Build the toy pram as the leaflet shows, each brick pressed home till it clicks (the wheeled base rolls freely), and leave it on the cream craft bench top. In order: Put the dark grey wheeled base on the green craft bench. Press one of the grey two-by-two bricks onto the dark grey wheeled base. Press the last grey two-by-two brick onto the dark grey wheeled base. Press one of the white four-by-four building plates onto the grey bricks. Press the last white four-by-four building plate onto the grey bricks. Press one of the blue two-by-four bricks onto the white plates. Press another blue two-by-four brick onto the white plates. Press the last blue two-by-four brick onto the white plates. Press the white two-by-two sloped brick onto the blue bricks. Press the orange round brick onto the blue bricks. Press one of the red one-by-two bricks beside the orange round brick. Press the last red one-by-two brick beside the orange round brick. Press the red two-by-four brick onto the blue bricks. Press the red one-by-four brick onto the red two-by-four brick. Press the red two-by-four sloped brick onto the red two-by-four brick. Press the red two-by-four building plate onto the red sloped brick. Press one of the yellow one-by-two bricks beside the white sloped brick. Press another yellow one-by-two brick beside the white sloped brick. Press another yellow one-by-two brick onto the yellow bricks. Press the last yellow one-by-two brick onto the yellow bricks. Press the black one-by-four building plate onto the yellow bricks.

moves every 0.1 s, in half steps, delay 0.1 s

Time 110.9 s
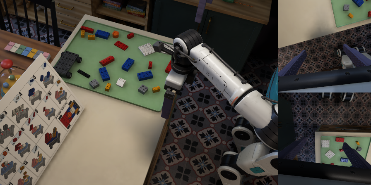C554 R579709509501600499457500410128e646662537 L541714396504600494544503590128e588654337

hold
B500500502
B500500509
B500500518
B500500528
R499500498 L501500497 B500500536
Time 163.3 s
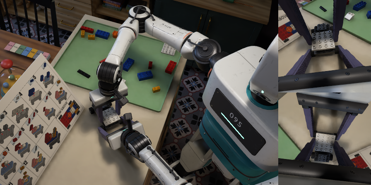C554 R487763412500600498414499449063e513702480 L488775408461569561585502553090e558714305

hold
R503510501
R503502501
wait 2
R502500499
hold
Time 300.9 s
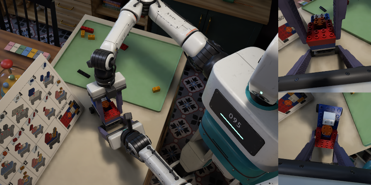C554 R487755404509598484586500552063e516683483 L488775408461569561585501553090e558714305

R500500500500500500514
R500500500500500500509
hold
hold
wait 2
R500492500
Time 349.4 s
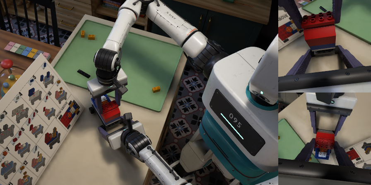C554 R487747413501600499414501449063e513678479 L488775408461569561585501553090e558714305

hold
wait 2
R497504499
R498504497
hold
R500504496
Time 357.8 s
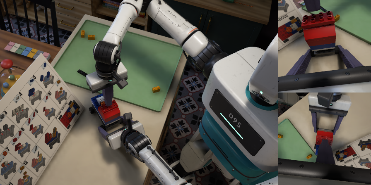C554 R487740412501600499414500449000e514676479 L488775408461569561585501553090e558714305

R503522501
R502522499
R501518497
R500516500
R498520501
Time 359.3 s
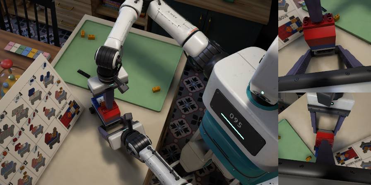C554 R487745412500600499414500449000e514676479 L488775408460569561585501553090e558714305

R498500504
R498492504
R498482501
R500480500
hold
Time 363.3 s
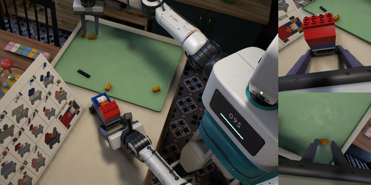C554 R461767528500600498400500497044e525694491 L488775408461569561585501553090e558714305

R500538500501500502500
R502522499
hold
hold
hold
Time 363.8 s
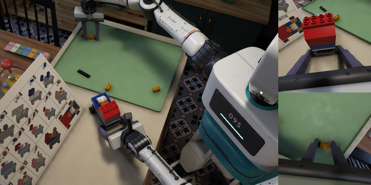C554 R461774528500600498400500497044e524695491 L488775408461569561585501553090e558714305

R501500502500500500460
R500500500500500500460
R500500500500500500460
R500498500500500500460
R500500500500500500490
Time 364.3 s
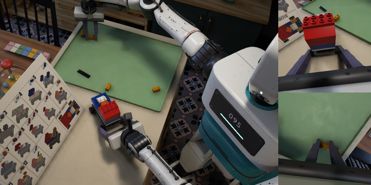C554 R461774528500600498400500497031e524695491 L488775408461569561585501553090e558714305

R500500500500500500490
R500496500500500500490
R500472500
R500450493
R500446469499506498500
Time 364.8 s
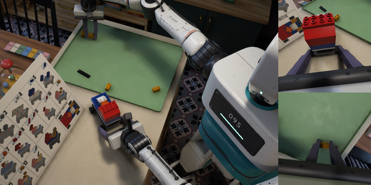C554 R461769528499600498400499497030e525695491 L488775408461569561585501553090e558714305

R504448449501516497500e529526518
R506456429502522499500
R510466415500526500500
R510476401497530499500
R511482393499530498500
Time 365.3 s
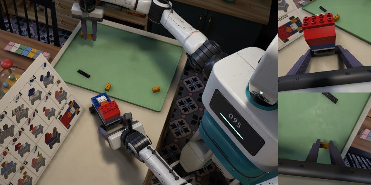C554 R462757510499600499401499516031e533704496 L488775408461569561585501553090e558714305

R512486392499530498500
R511486391496530498500
R512486392495530499500
R513484394497530499500
R512484395497530499500
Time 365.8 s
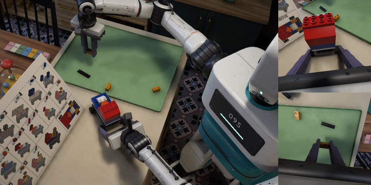C554 R465753481498600500410499543031e534706496 L488775408461569561585501553090e558714305

R511486393496530498500
R512488392496530498500
R514486391497530499500
R514484391497532499500
R511482393497532499500
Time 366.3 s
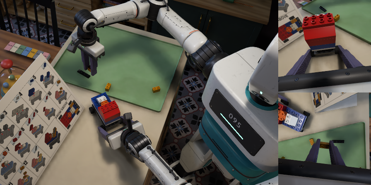C554 R468749455498600500424498565031e528698493 L488775408461569561585501553090e558714305

R510486396496530498500
R513494394496530498500
R511508409499526498500e462452460
R509520434499518498500
R506522464496510498500
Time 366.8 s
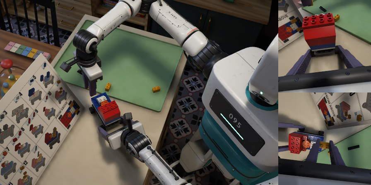C554 R470747425498600501446498584031e517681484 L488775408461569561585501553090e558714305

R503510486
hold
hold
hold
hold
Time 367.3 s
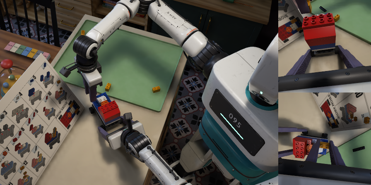C554 R471749422499600499448500586031e515680482 L488775408461569561585501553090e558714305

R500502500
R502510499
R504518500
R504520500
R503518501
R500514500
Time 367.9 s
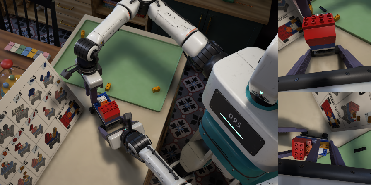C554 R471752422499600499448500586031e515681482 L488775408461569561585501553090e558714305

R501510502
R503506501
R505504501
hold
hold
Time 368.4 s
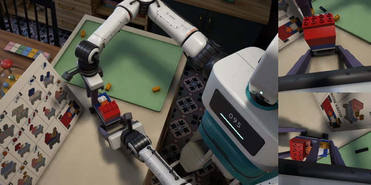C554 R472754422499600499448500586031e515682482 L488775408461569561585501553090e558714305

R497500502
R498500504
R498500501
R500500496
R501502495
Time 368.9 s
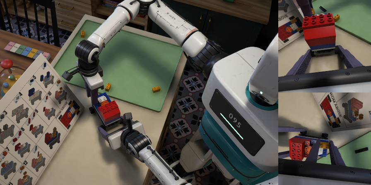C554 R472754423499600499448500586031e516682482 L488775408461569561585501553090e558714305

R504502495
R504502500
R507502503
R502504503
R498504504
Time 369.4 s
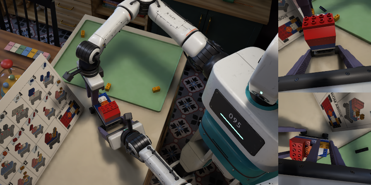C554 R472754422498600499448500586031e516682483 L488775408461569561585502553090e558714305

R500504500
R501504497
R501506497
R502508499
R502510499
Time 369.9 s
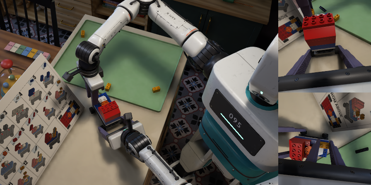C554 R472755422499600499448500586031e515681482 L489775408461569561585501553090e558714305

R503510501
R503508501500500500500
hold
hold
hold
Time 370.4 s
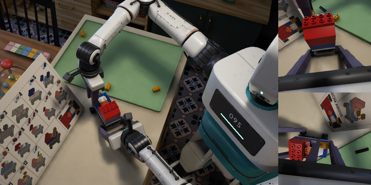C554 R472755422498600499448499586031e515682482 L489775408461569561585501553090e558714305

R503504501
R503500501
R503498501
hold
hold
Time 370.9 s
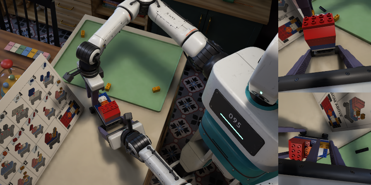C554 R472755422498600500448499586031e516682483 L488775408461569561585502553090e558714305

hold
R502500499500500500517
hold
hold
hold
R497484499
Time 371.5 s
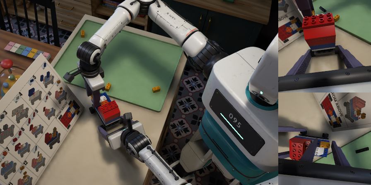C554 R473755422498600500448499586048e516682483 L488775408461569561585501553090e558714305

R497458499
R495446519500502500500
R490454557499508503500
R485478588499512503500
R484502603500514504500
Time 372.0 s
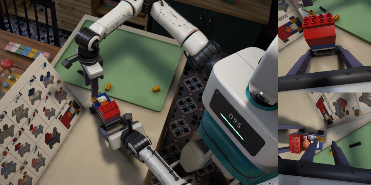C554 R471745430497600499452499588048e519683486 L488775408461569561585501553090e558714305

R483514608501514506500
R480518610501514506500
R478520611500514504500e536558518
R480522610500514504500e537546515
R482524611503514505500
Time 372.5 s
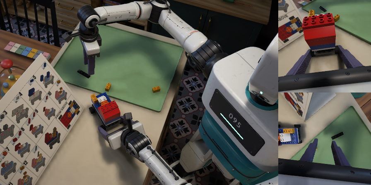C554 R465749459492600498464499593048e531703495 L488775408461569561585501553090e558714305

R484522610503514505500
R481520609501514506500
R478520607501514506500
R476520608501516506500
R477518609501516506500
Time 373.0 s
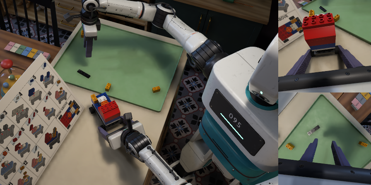C554 R461754485488599498475499597048e537711496 L488775408461569561585501553090e558714305

R478520611501514506500
R478522611500514507500
R477522609500514507500
R478520607501514506500
R482514590501512506500
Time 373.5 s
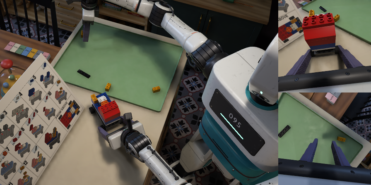C554 R455761516482598498490501599048e535709496 L488775408461569561585501553090e558714305

R486508562502508503500
R490506541
R491502536504504502500
R493498527502504503500
hold
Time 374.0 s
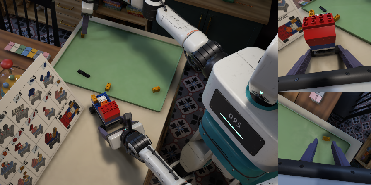C554 R453763530480598499496500600048e526697492 L488775408461569561585501553090e558714305

hold
hold
R498500501
hold
R500512500
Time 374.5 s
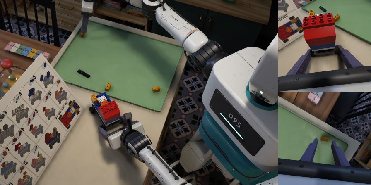C554 R452763531479598499496500600048e525695492 L488775408461569561585501553090e558714305

R503538501500502500500e496500498
R503552501e489494493
R501548502e480490486
R500530500e481492488
R497512499e492498495
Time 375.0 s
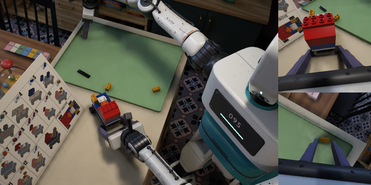C554 R453772531480598500497499600048e523693490 L488775408461569561585501553090e558714305

R497502499
hold
hold
hold
R500500500500500500460
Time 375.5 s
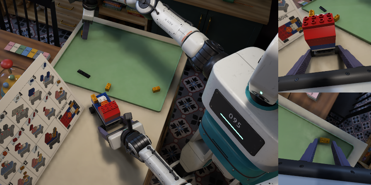C554 R452774531479598500497500600048e522693489 L488775408461569561585501553090e558714305

R500500500500500500460
R500500500500500500460
hold
R500500500500500500469
hold
R500488500
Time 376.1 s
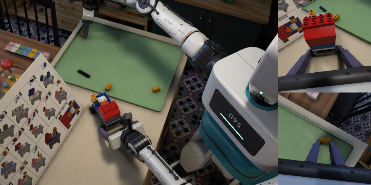C554 R452774531479598500497500600031e522693489 L488775408461569561585501553090e558714305

R502470499e516504511
R501458497e525514518
R506470487497496499500e526532520
R511484484e526552517
R508488490502500499500e524558509
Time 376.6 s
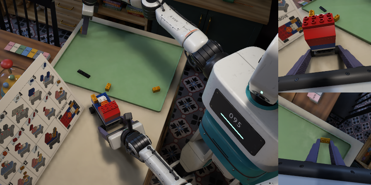C554 R453767530479598498495501600030e526696492 L488775408461569561585501553090e558714305

R510486494504500500500
R511486491
R513490490502498499500
R511490487
R511488487499498498500
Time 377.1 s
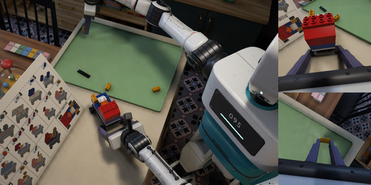C554 R455763527479598499494499600030e532707495 L488775408461569561585501553090e558714305

R509488488
R510490482500496500500
R529486455500492500500
R546480426499488498500
R560480413499486498500
